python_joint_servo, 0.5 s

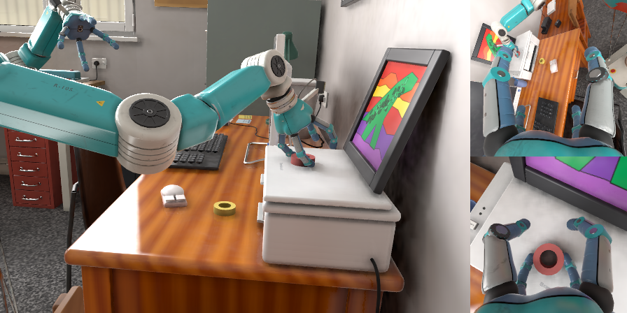R joints 57 53 -22 70 -137 77 -15, 682 -480 165, 59 -18 -79, -74 -51 -44, 72, tips 0 -45 123, 45 0 123, 0 40 123, -42 0 123. L joints 67 47 -16 110 -71 82 -107, 420 91 360, -1 -83 -55, -100 3 -2, 126, tips 0 73 123, 73 0 123, 0 -73 123, -73 0 123. Torso joints 305. Camera 5 -1009 384, 63 73 -28, 76 -64 4
right.servo_j([0.999, 0.932, -0.376, 1.228, -2.393, 1.349, -0.268])
right.gripper.move(0.072)
right.move_thumb(0.000, -0.045, 0.123)
right.move_index(0.045, 0.000, 0.123)
right.move_middle(0.000, 0.040, 0.123)
right.move_ring(-0.042, 0.000, 0.123)
left.servo_j([1.167, 0.814, -0.276, 1.925, -1.245, 1.435, -1.868])
left.gripper.move(0.126)
left.move_thumb(0.000, 0.073, 0.123)
left.move_index(0.073, 0.000, 0.123)
left.move_middle(0.000, -0.073, 0.123)
left.move_ring(-0.073, 0.000, 0.123)
torso.move(0.305)

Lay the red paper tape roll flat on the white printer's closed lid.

right.servo_j([1.025, 0.935, -0.375, 1.212, -2.382, 1.357, -0.277])
right.gripper.move(0.096)
right.move_thumb(0.000, -0.054, 0.123)
right.move_index(0.055, 0.000, 0.123)
right.move_middle(0.000, 0.056, 0.123)
right.move_ring(-0.055, 0.000, 0.123)
